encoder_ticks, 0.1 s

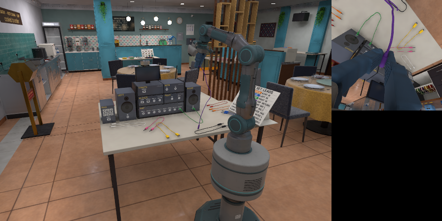R joints -22 -6 81 2 89 -10, 416 163 1290, 23 13 -96, -52 85 -1, 10. Torso joints 65. Base. Camera -973 705 1511, 91 -20 -36, -22 -98 -1
1802,1982,2975,2073,3059,1938,10,65,0,0,2048

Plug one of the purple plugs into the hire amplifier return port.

1758,1995,2958,2064,3062,1981,6,65,0,0,2048
